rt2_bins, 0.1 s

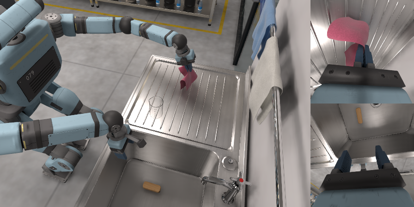R 702 -270 1025, 17 0 -98, 0 -100 0, 65. L 848 306 1004, 40 2 -92, 91 4 40, 2. Camera 944 -663 1831, -19 62 -76, 96 29 0

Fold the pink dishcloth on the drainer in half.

0 128 128 128 128 128 128 79 128 128 128 128 128 128 241
